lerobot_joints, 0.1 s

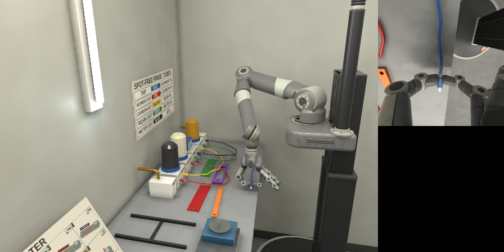R joints 36 75 57 143 -125 65 -90, 311 144 835, -3 5 -100, -100 0 3, 5, tips 0 -17 157, 30 127 155, 0 12 159, -30 123 158. Torso joints 864. Base. Camera 229 1478 1570, 27 -91 -30, -96 -28 -3
{"j1.pos": 35.8, "j2.pos": 75.5, "j3.pos": 56.7, "j4.pos": 143.1, "j5.pos": -125.2, "j6.pos": 64.7, "j7.pos": -90.0, "grip.pos": 3, "thumb_x.pos": 0.0, "thumb_y.pos": -16.5, "thumb_z.pos": 156.7, "index_x.pos": 30.3, "index_y.pos": 126.6, "index_z.pos": 155.2, "middle_x.pos": 0.0, "middle_y.pos": 12.1, "middle_z.pos": 159.1, "ring_x.pos": -30.3, "ring_y.pos": 123.3, "ring_z.pos": 157.9, "t1.pos": 864.3, "forward.pos": 0.0, "left.pos": 0.0, "turn_left.pos": 0.0}

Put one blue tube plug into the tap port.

{"j1.pos": 36.5, "j2.pos": 72.9, "j3.pos": 60.1, "j4.pos": 144.2, "j5.pos": -121.3, "j6.pos": 65.0, "j7.pos": -90.8, "grip.pos": 0, "thumb_x.pos": 0.0, "thumb_y.pos": -2.1, "thumb_z.pos": 148.3, "index_x.pos": 30.3, "index_y.pos": 126.2, "index_z.pos": 155.7, "middle_x.pos": 0.0, "middle_y.pos": -11.8, "middle_z.pos": 143.5, "ring_x.pos": -30.3, "ring_y.pos": 124.5, "ring_z.pos": 156.8, "t1.pos": 864.4, "forward.pos": 0.2, "left.pos": 0.0, "turn_left.pos": 0.0}
